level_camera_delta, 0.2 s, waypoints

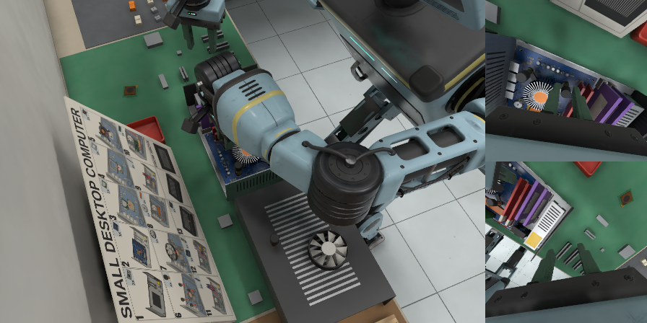R -108 685 720, 1 100 0, -96 1 26, 43. L -56 786 529, 0 100 0, -52 0 85, 23. Base. Camera 1641, -2 86 51, 100 2 0

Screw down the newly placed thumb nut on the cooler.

R500501500500502500500 L500500500500439500500 B500500500
